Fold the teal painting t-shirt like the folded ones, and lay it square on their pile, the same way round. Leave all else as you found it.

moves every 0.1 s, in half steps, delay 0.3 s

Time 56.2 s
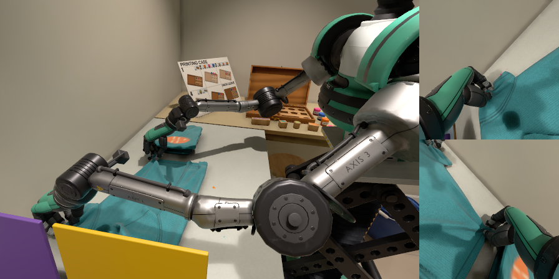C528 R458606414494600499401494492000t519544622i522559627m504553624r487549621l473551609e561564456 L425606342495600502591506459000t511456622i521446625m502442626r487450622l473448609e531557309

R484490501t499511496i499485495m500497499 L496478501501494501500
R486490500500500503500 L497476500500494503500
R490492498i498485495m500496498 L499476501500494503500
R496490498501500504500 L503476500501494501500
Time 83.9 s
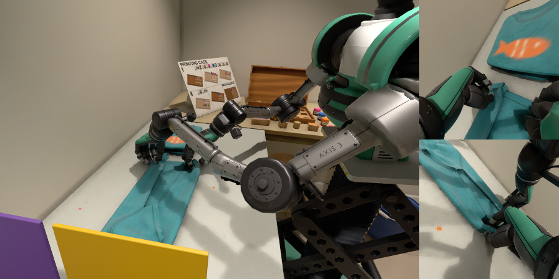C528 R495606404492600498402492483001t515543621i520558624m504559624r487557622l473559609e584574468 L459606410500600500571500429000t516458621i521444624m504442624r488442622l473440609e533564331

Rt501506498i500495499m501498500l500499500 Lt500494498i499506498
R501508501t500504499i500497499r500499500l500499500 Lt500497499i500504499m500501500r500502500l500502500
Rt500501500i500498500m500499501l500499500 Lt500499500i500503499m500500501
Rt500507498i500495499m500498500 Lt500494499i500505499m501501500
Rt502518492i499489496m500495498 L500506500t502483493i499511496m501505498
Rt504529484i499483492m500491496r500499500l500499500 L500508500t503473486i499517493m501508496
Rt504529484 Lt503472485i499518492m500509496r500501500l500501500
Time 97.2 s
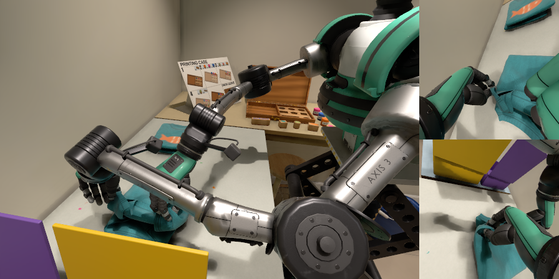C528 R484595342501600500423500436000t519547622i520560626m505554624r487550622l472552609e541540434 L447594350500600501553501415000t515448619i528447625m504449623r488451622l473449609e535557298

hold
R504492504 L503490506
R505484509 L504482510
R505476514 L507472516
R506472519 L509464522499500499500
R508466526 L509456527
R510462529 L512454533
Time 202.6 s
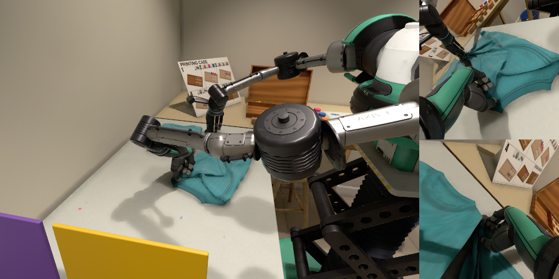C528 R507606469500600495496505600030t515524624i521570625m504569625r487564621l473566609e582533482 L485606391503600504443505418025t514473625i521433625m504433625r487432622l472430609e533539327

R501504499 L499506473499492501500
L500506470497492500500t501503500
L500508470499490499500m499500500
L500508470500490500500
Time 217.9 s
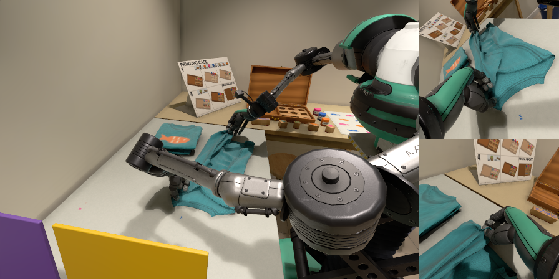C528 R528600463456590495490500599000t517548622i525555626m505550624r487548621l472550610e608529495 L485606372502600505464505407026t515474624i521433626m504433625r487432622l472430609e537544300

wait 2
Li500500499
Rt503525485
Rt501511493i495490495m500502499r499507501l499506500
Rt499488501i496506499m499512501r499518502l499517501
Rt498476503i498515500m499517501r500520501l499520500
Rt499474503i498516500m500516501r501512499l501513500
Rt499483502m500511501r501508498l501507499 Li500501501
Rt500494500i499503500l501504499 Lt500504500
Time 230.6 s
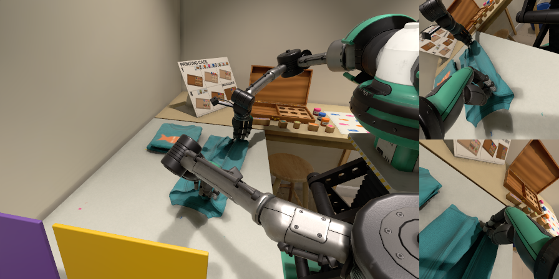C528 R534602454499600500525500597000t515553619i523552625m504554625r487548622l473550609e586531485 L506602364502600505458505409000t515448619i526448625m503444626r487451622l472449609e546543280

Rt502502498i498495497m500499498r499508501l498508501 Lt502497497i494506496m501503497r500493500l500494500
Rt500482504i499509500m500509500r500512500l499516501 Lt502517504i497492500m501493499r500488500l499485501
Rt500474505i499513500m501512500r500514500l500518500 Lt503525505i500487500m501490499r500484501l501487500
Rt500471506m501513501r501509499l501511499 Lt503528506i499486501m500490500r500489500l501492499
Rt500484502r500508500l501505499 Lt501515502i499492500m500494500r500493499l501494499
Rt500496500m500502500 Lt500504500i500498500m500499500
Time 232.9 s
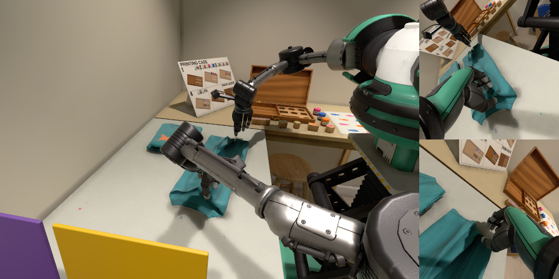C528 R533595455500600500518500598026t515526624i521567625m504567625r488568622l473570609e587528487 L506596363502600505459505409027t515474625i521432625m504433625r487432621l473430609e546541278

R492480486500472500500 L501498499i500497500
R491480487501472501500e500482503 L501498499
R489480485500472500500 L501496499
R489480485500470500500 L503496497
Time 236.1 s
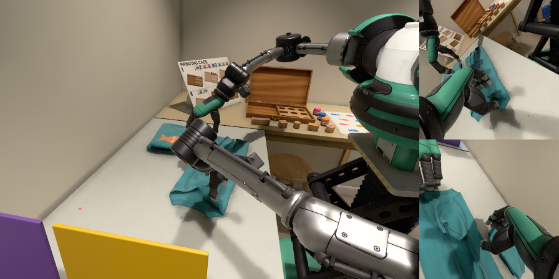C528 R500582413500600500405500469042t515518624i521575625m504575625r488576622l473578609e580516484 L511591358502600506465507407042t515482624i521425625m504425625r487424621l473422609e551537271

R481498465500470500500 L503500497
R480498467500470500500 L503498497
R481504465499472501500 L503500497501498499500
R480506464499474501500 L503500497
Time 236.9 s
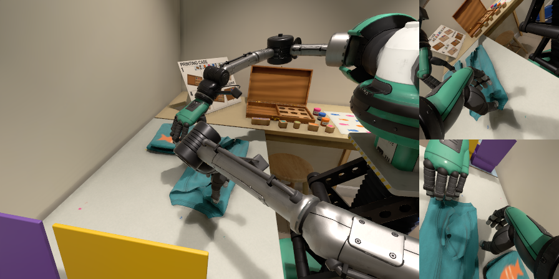C528 R491583397500600500429500430042t515518624i521575625m504575625r488576622l473578609e568517472 L512591357503600507467507406042t515482624i521425625m504425625r487424621l473422609e552536269

R486510467499478501500 L501500499
R487510468499480501500
R487508468500482500500 L501498499
R488508470500482500500 L501498499500498500500
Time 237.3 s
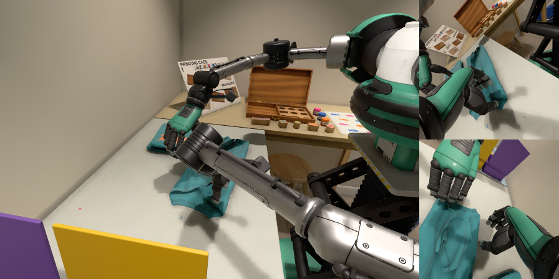C528 R487585390500600500443500418042t515518624i521575625m504575625r488576622l473578609e563521465 L512591357503600508468508406042t515482624i521425625m504425625r487424621l473422609e553536268

R487508468500482500500 L501500499
R490508471500484500500 L501500499
R492506474500488500500
R495504486500492503500 L501498499
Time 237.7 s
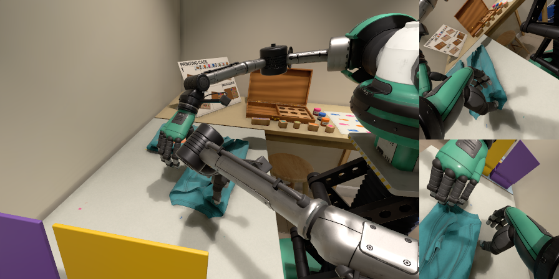C528 R484587383500600500455500411042t515518624i521575625m504575625r488576622l473578609e560525456 L512591356502600508469508405042t515482624i521425625m504425625r487424621l473422609e554536268

R497500494e496494496
R500498500500500500500
L500500500
hold
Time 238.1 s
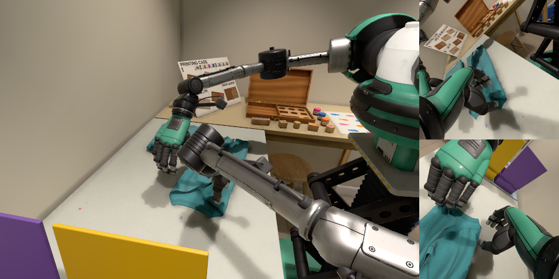C528 R483588379500600500463500407042t515518624i521575625m504575625r488576622l473578609e557527449 L512591356503600508469508405042t515482624i521425625m504425625r487424621l473422609e554536267

R500500500
R499502496 L500502500
R499502490503498500500 L500506500
R496504484504496499500 L501510501
R495508477506496497500 L501514501
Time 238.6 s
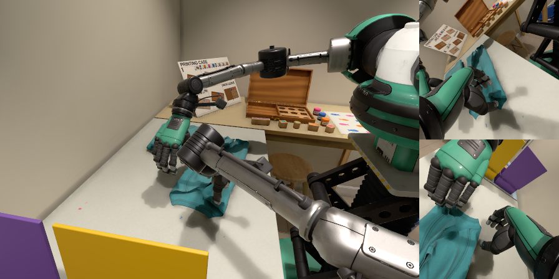C528 R483588379500600500462500407042t515518624i521575625m504575625r488576622l473578609e557526449 L512591356503600508469508405042t515482624i521425625m504425625r487424621l473422609e554536267

R495512474506496497500 L501516501
R494514476507496499500 L500518503
R494518479507496499500 L500518503
R494522481504496499500 L500520503
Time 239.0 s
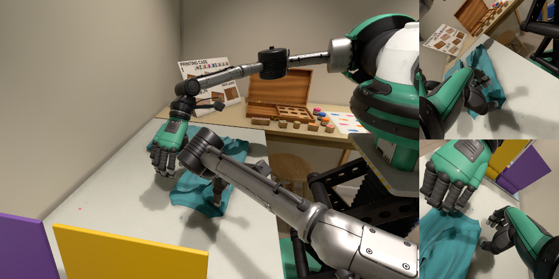C528 R482589376501600503464503407042t515518624i521575625m504575625r488576622l473578609e555527444 L512593356503600508469508405042t515482624i521425625m504425625r487424621l473422609e554537268

R493524484503496500500 L501522501
R496526487 L501524501
R497526491 L500522500
R499526496 L500520500501500501500
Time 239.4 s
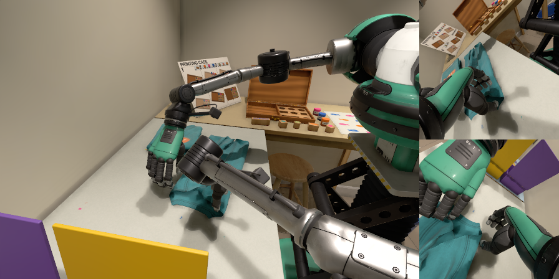C528 R480593371503600507468507406042t515518624i521575625m504575625r488576622l473578609e554528434 L512597357503600508469508405042t515482624i521425625m504425625r487424621l473422609e554538269

R500528497 L501516501
R500526497 L501514501
R500520497 L500512500
R501516499 L500508500
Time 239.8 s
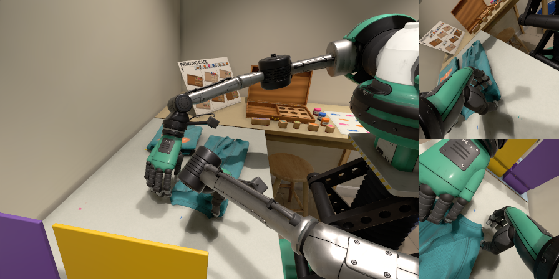C528 R480599369503600508468508405042t515518624i521575625m504575625r488576622l473578609e554531429 L512602357502600508469509405042t515482624i521425625m504425625r487424621l473422609e554540270

hold
R500502500
hold
R500500500501500499500
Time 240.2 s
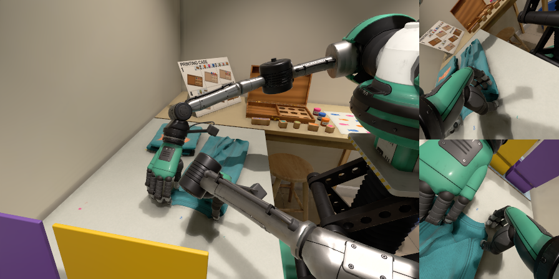C528 R480604368502600508468508405042t515518624i521575625m504575625r488576622l473578609e555533426 L512605357502600509469509405042t515482624i521425625m504425625r487424621l473422609e554541270

hold
hold
R501498499 L500500500
R506502495499498501500 L500504500
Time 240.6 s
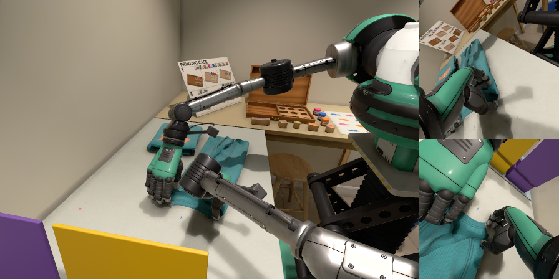C528 R480605369503600508468509406042t515518624i521575625m504575625r488576622l473578609e555534425 L512605357502600509469509405042t515482624i521425625m504425625r487424621l473422609e554541270

R509508492496498501500 L501506501500500497500
R506512495 L501508501
R501512499 L500510500
R500510500 Lt500499500
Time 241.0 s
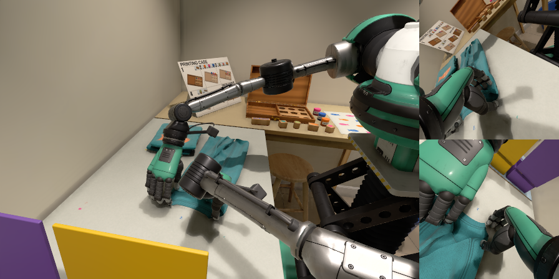C528 R480605368502600508469508405042t515518624i521575625m504575625r488576622l473578609e555534425 L512605357502600509469509405042t515482624i521425625m504425625r487424621l473422609e554541270

Lt499499500
Rt500501500 L501510501
Lr501501501
Rt500505500i500499500m500498500r500497500l500498500 Lt500497500i500502500m500502500r500503500l500503500
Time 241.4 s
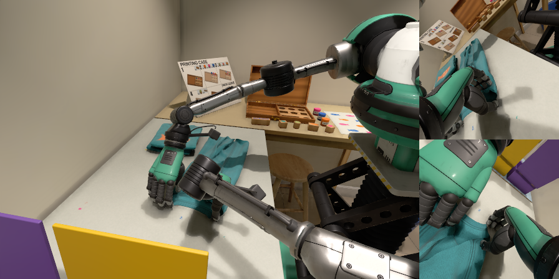C528 R481606367502600506469506405042t515518624i521575625m504575625r488576622l473578609e555535425 L512606357503600508469509405042t515482624i521425625m504425625r487424621l473422609e554542271

R501508507t500506500i500496500m500495500r500495500l500496500 L503508506t500495500i500504500m500504500r500505500l500505500
R502506511l500496500 L504506510i500505500r500505500l500505500
R502506511l500497500 Lm500503500
Rt501507499r500496500l500495500 Lt500495500
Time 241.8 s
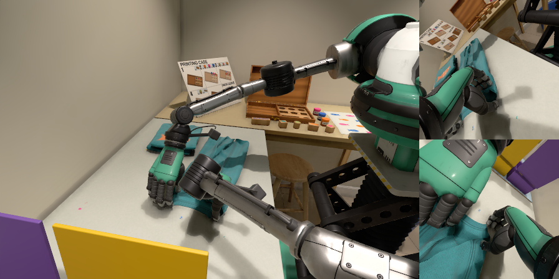C528 R481606367502600506469506405041t515518625i521574625m504575625r488575622l473577609e555535425 L512606357503600508469508405042t515482624i521425625m504425625r488425622l473423609e554542271

Rt502518496i500491499m500496499r500495500l500495500 Lt500492499i500503500r500504500l500504500
Rt503527492i500486497m500493498l500496500 Lt501480495i499509498m500504499r500505500l500505500
Rt502519494i500490497r500497500l500497500 Lt503470491i499515496m500508498l500505500
Rt500505499i500496500m500496500r500496500l500495500 Lt502480494i500512497r500504500l500504500
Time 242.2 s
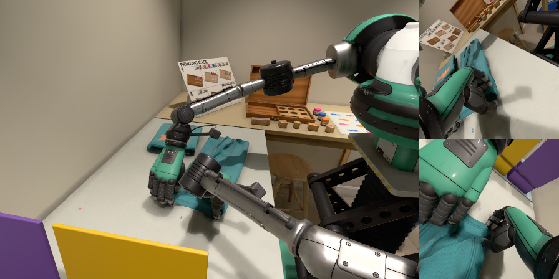C528 R481606368502600506469506405032t515524624i521572625m504570625r488570622l473572609e555535427 L513606358503600508469509405036t515481624i521430625m504430625r488430622l473428609e554542271

R501502501m500498500r500496500 L501502501t502483494i500512497m500508499r500504500l500504500
R503504506i500498500m500498500r500496500l500496500 L503504506t501489496r500505500l500504500
R504506507t500498501i500499500m500498500r500497500l500497500 L503504506t501492498i499509498r500505500l500504500
Rt499495502i500500501m500499501r500497500 L501504504t500497499i500506499m500503500r500504500l500504500
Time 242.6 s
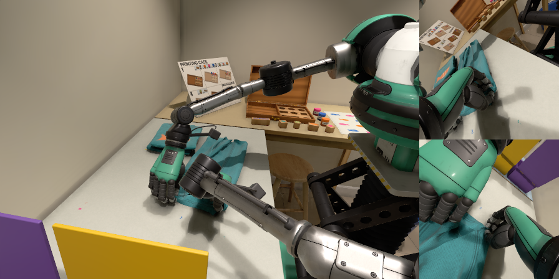C528 R481607369502600506469507405004t517544619i521562623m504563623r488565622l473567609e556535427 L513606359503600509469509405005t517458619i521440623m504436623r488435622l473433609e554542271

Rt499494503i500501501m500500501l500498500 Lt500500501i500504500m500501501r500504500l500504500
Rt499493503 Lt499502502i500503500r500503500l500504500
Rr500498500l500498500 Lt499503502i500501500r500503500
Lt500503501r500503500l500502500
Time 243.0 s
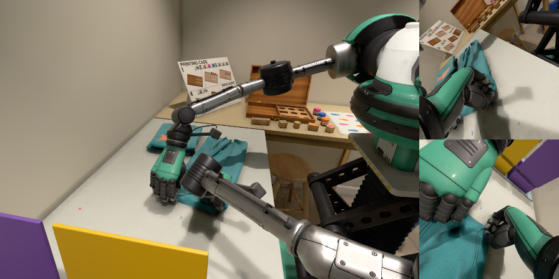C528 R482606369502600506469506405004t516542621i521561624m504561624r488560622l473562609e556535429 L513606359503600509469509405002t516458620i521441624m504440623r488441622l472439609e554543272

Rt500496501m500499500 Lt500502501m500500501l500502500
R501506507t500501500i500498500m500498500 L503506503t500502501i500500501r500499500l500499500
R502506511t501507498i500495499m500496499 L503506506t500503501i500498501m500498501r500496500l500496500
Rt501509497i500493498 L503506506t500503501i500496501r500494500l500494500
Rt501506498m500497499r500499500l500499500 Lm500497501r500495500l500495500
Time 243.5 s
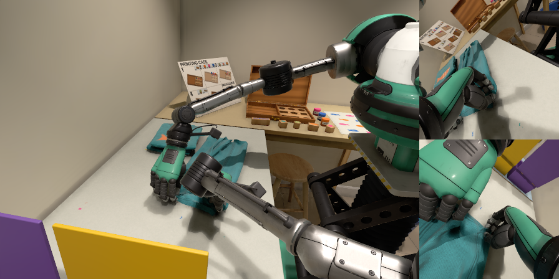C528 R482606369502600506469507405007t515539622i521561624m504561625r488558622l473560609e556535429 L513606360503600509469510405006t515463623i521443624m504441624r488445622l472443609e553543272

Rt500502499i500497499m500498500l500498500 Li500495501m500497501
Rt500500501m500499500r500499500 Lt500501500i501495501
Rt500498501i500499500r500499500 Lt500502500m500497501
Rt500500501i500498500 Lt500498500i500499501m500501501r500503500l500503500
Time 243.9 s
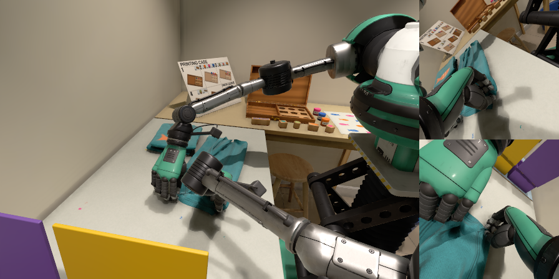C528 R482606370502600506469507405001t516543621i521559624m504558624r488557622l473560609e556535430 L514606361503600509469509405010t515466624i521442624m504441624r488440622l472438609e553543272

R501506507t501511496i499492498m500496499r500499500 L501506504t500496501i500502501m500503501r500506500l500505500
R502506511t503522489i499486495m500492497l500499500 L503506509i500503501m500504501l500505500
Rt504525486i499483493m501491496r500499500 Lt500495500i500504500m500504500r500506500l500505500
Rt504524487r500498500l500498500 Lt500492499i500504500m500505500r500506500l500505500
R498508504m501492497 Lt500491499i500504500m500505500r500506500l500506500
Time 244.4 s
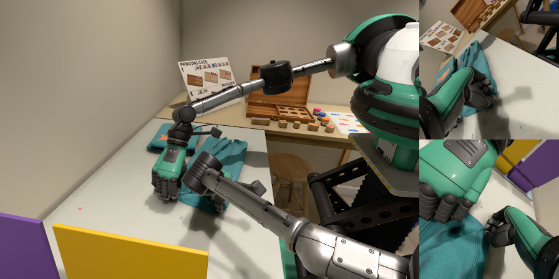C528 R482606370502600506469507405000t516543622i521559625m504558624r488556622l473558609e556535431 L514606361503600509469510405009t515466625i521442625m504441625r488442622l472439609e553543272

Rt504524487i499482493 L501506501t501496499i500505500m500505500r500506499l500506500
Rm500491496r500499500l500499500 Li500506499m500506499l501505500
Ri499481493 L500508500i500507498m500506499
Lt501486496i499505498m500502498
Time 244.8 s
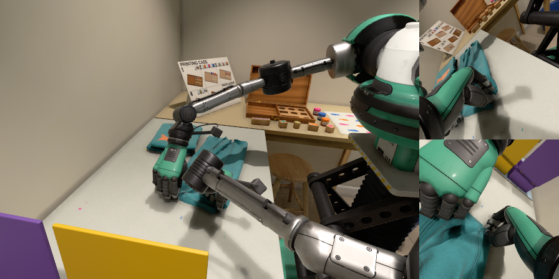C528 R482606371502600506469506405000t516546621i521559625m505557624r488554622l473556609e556535432 L514606362503600509469509405004t514464626i521445626m504446626r487449622l472446609e553543273

Rt504525486m500491496r500499500 Lt503472490i498511495m500505497
Rm500490496l500499500 Lt505460482i498518492m501508495
Lt506458479i498521490m501509495
R501508504i498481492
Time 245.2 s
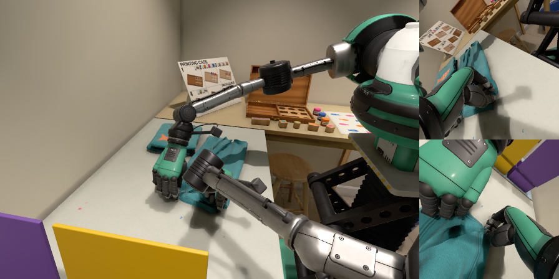C528 R482606371502600506469506405000t516546621i521559625m504556625r488553622l473555609e556535432 L514606362503600509469509405002t514465626i521448626m504449625r487453621l473451609e553543273

R501504504r500499500 L501504501499500501500m501510495
R500498506500500500500 L503498503
R500490506i501480492 L501490504497500500500
R500482506499500501500 L501484504496500501500
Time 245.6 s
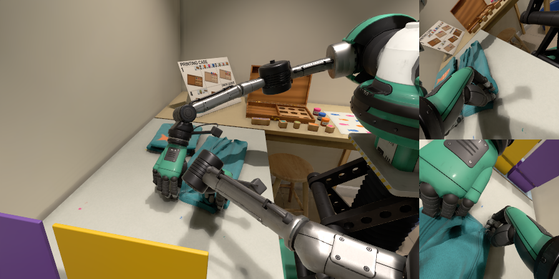C528 R483606371502600506469506405000t515546621i520559625m503555624r488552622l473554609e556535432 L514606362503600509469509405000t515463626i522447626m504449625r487453621l473451609e553543273

R501476504l499499500 L503480506496502501500
R503472503499502501500t503525486m502491496 L504478504496500501500
R501474504l500499500 L503478503496500501500
R500476503497500500500 L501480501496500501500
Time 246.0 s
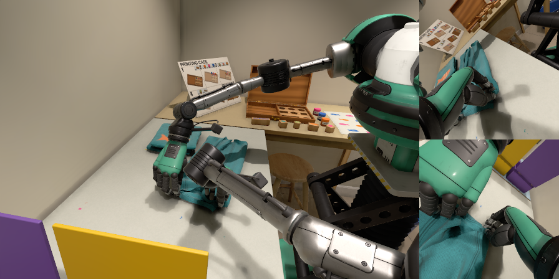C528 R482604372502600505469506405000t517547621i524558625m503554624r488551622l473554609e556535435 L514603362502600506469507405000t516462626i523447626m506449625r487453621l473451609e552542272

R500482503r500499500 L500484503
R501488501 L500488503499500501500
L501492501
hold
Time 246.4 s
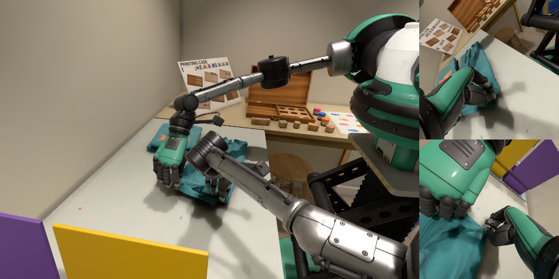C528 R483598373501600504469504405000t517547621i525558625m505555625r488551622l473553609e556533439 L514599363501600504469504405000t516462626i523447626m506449625r487453621l473451609e552541272

Rm500490495
hold
hold
hold
hold
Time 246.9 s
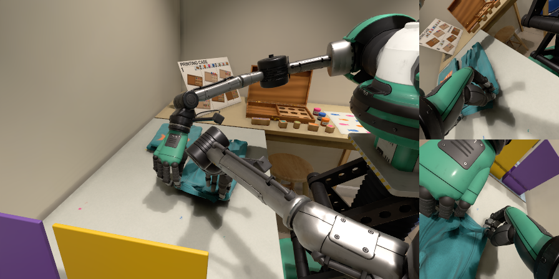C528 R483597373501600504469504405000t517547621i525558625m504555625r488550622l473553609e556532439 L514597363501600503469503405000t516462626i523447626m506449625r487453621l473451609e551540272

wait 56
R503490506 L503492506
R504480510499500501500 L504482510
R504474516 L505474514497502500500
R505472517500500503500 L505470517
R505470520 L505468520
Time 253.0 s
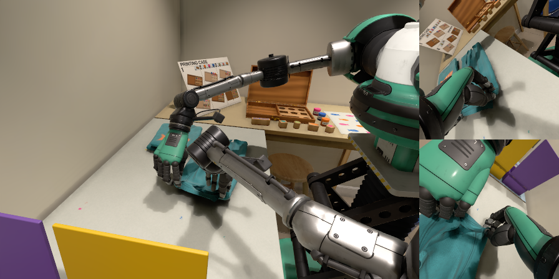C528 R483596374501600504469504405000t517547621i525558625m504555625r488550622l473553609e556532440 L515596364501600503469503405000t516462626i523447626m506449625r487453621l473451609e551540272

R508466523499498501500e505480534 L506468521499500501500
R509464524 L506468524
R509466527499500501500 L508466529497500500500
R510468531497500503500 L510468531
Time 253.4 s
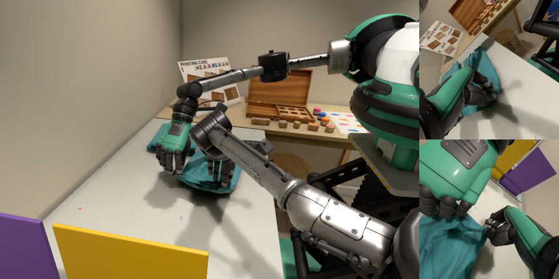C528 R484590378499600503469503405000t517547621i525558625m504555625r488550622l473553609e557529446 L516590368501600502468502405000t516462626i523447626m506449625r487453621l473451609e549539274

R512470536498500504500 L510470534499500501500
R513472537 L513472537497500500500e479492525
R514472542499500501500 L514472539496500501500e476490528
R515472546497500503500 L513472543e476492533
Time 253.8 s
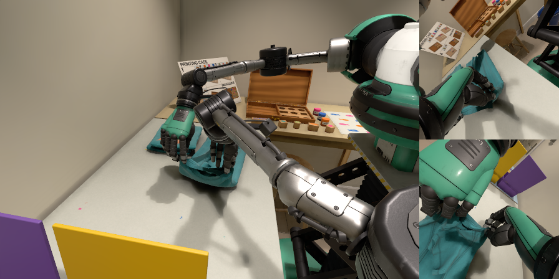C528 R486583384497600502469501405000t517547621i525558625m504555625r488550622l473553609e559526455 L517583374500600500469500405000t516462626i523447626m506449625r487453621l473451609e546538278

R514474550498500504500 L513472549496500501500
R514472553498500504500 L515472554496500501500
R517474556498500504500 L518476557496500501500
R518480557498500504500e534490545 L519480556496500501500
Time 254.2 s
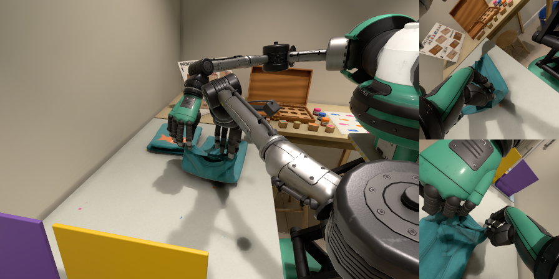C528 R489577393494600501469499405000t517547621i525558625m504555625r488550622l473553609e563524464 L520577383500600498469498405000t516462626i523447626m506449625r487453621l473451609e541537284

R518484557498500504500e537490542 L518484554494500503500
R519490559498500504500e538498541 L519492559496500504500
R519498561498500504500e541504538 L521498563497500503500
R522508564497500506500e544506538 L523508566496500501500
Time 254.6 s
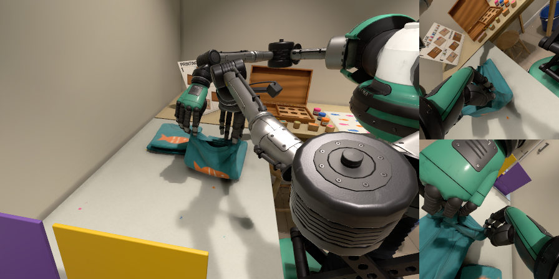C528 R492572405490600499469496405000t517547621i525558625m504555625r488550622l473553609e571522474 L524573395499600494469493405000t515462625i523447626m506449625r487453621l473451609e536536295

R522512567497500506500 L522510567496500501500
R523518566498500504500 L523518566496500501500
R522516564498500504500 L521516563497500503500
R519520561498500504500 L519518559497500503500
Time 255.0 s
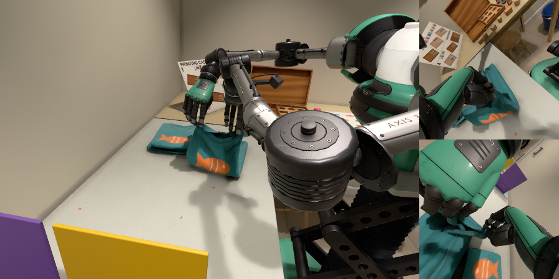C528 R497572419486599498469493405000t517547621i525558625m504555625r488550622l473553609e580522483 L528573408497599490469489406000t515462625i523447626m506449625r487453621l473451609e532535308

R519522559497500503500 L517518556497500503500
R517522553498500504500 L517522550497500503500
R517526550498500504500 L515524546497500503500
R514528544 L517528542497500503500
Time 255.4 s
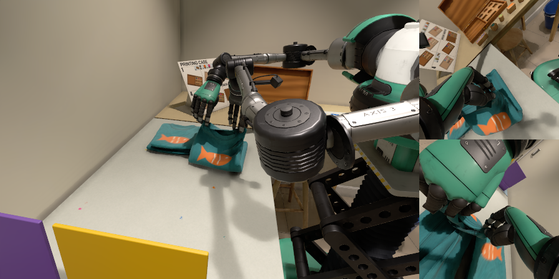C528 R501576433482598496469491405000t517547621i525558625m504555625r488550622l473553609e590524490 L533577422496599486469486406000t515461625i523447626m506449625r487453621l473451609e532536322

R513532540500500503500e521502508 L514532539497500503500
R512534536500500503500e521502508 L512536536
R512536533497500503500e515508505 L510538534499500501500
R510536531 L512536530497500500500e512502533
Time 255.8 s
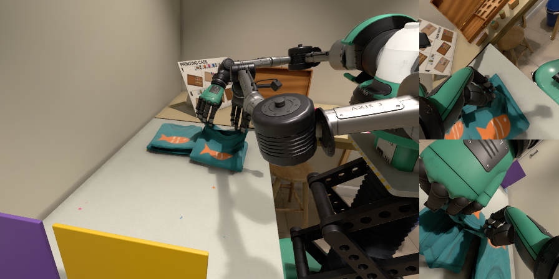C528 R505582443480598495469489405000t517547621i525558625m504555625r488550622l473553609e597526493 L536583432495598483469483406000t515461625i523447626m506449625r487453621l473451609e533537334

R508532529500502503500 L509532527e507490531
R506530524 L508528523499500501500e505488526
R506526521500500503500 L506524519e506494521
R505522517 L505522517
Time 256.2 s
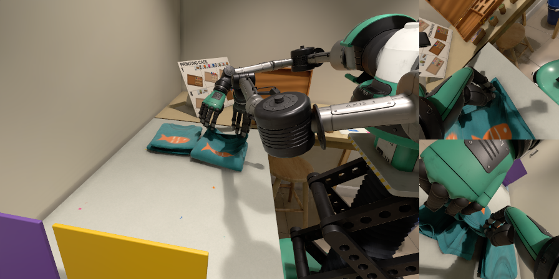C528 R507590450478597494470487406000t517547621i525558625m504555625r488550622l473553609e601528494 L538591439495598481469480407000t515461625i523447626m506449625r487453621l473451609e537538342

R504520516 L502520514
R504520513499500501500 L504518513499500501500
R504516510 L501516510
R503510506 L503510506
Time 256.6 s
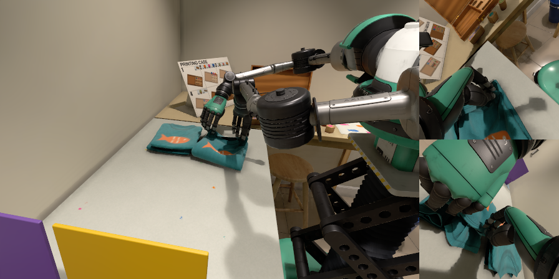C528 R508596455476597494470486406000t517547621i525558625m504555625r488550622l473553609e603529494 L540597443494598480469480407000t515461625i523447626m506449625r487453621l473451609e538537347

hold
hold
hold
hold
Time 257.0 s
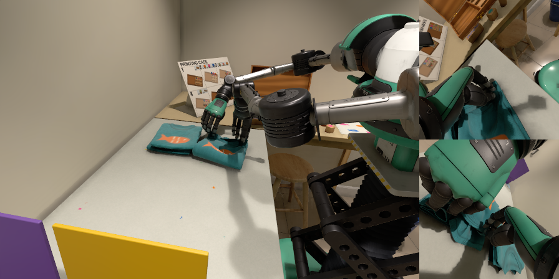C528 R509599457476597493470486406000t517547621i525558625m504555625r488550622l473553609e603531494 L540599445494598480469479407000t515461625i523447626m506449625r487453621l473451609e540538350

R503498503 L501500504
R503498506 L503500506
R504500507497502500500 L504500510499500501500
R504502510496502501500 L507500513497500503500
R504502510496500501500 L507500513496500501500
